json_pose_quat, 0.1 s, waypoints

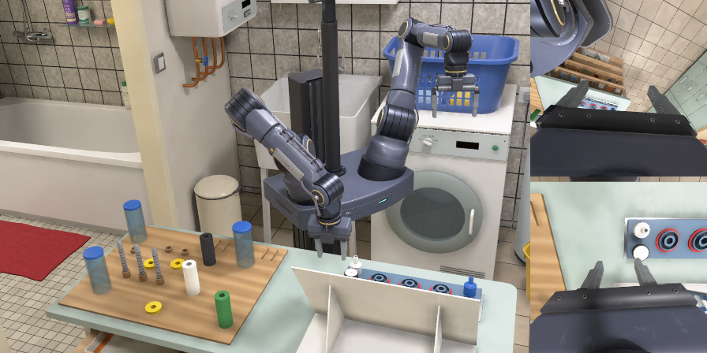R 403 -285 127, -9 10 -99, 70 72 0, 56. L 248 280 353, 16 -11 -98, 56 83 0, 110. Base. Camera 1595 -1023 1125, -80 37 -47, 46 89 -8
{"right": {"position": [0.403, -0.285, 0.127], "rotation": [0.061, -0.376, -0.924, -0.027], "gripper": 0.056}, "left": {"position": [0.248, 0.280, 0.353], "rotation": [0.096, 0.293, 0.951, -0.030], "gripper": 0.110}, "base": [0.000, 0.000, 0.000]}

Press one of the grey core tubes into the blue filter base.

{"right": {"position": [0.384, -0.309, 0.133], "rotation": [0.068, -0.376, -0.924, -0.027], "gripper": 0.031}, "left": {"rotation": [0.095, 0.292, 0.951, -0.030]}, "base": [0.001, -0.001, 0.001]}
